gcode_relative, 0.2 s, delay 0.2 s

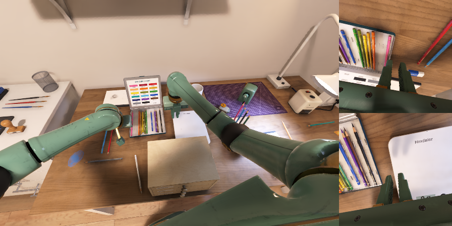R 531 -222 82, 0 0 -100, -24 -97 0, 12. L 572 32 75, 44 -11 -89, 25 97 0, 15. Base. Head -22 50. Camera 135 -30 625, 59 -24 -77, -38 -93 0

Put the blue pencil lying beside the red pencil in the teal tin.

T2 G91 G1 X-10.7 Y42.4 Z-4.2 A0.1 B0.2 C-0.8 S26.4
